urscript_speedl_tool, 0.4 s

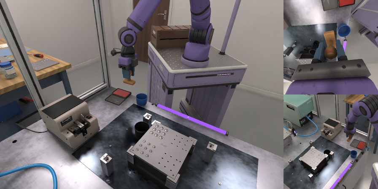R -63 364 723, 0 100 0, 46 0 89, 30. Camera 573, 1 56 83, 100 -1 0

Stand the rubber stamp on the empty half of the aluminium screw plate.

speedl(in_tool([-0.176, -0.127, -0.030, 0.00, 0.00, 0.00]), a=5)
rq_move(195)
